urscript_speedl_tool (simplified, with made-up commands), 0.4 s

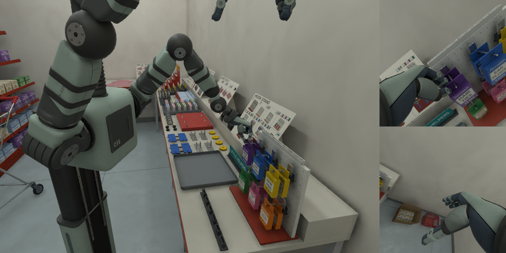R 90 -31 374, 0 100 0, 96 0 -28, 81, tips 13 -10 103, 18 89 104, 3 89 105, -11 90 102. L 246 423 873, 17 96 -23, -97 12 -19, 0, tips 13 -33 104, 20 -45 106, 5 -44 106, -8 -35 49. Base. Camera 1523, 0 38 93, 100 0 0

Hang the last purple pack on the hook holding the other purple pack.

right: speedl(in_tool([0.000, 0.000, 0.000, 0.00, 0.00, 0.00]), a=5)
right: rq_move(0)
right: set_thumb([0.000, 0.000, 0.000])
right: set_index([0.000, 0.000, 0.000])
right: set_middle([0.000, 0.000, 0.000])
right: set_ring([0.000, 0.000, 0.000])
left: speedl(in_tool([-0.001, 0.000, 0.000, 0.00, 0.00, 0.00]), a=5)
left: rq_move(247)
left: set_thumb([0.005, 0.011, 0.002])
left: set_index([0.001, -0.008, 0.002])
left: set_middle([0.003, -0.007, 0.002])
left: set_ring([0.000, 0.000, 0.000])
set_base([0.000, 0.000, 0.000])
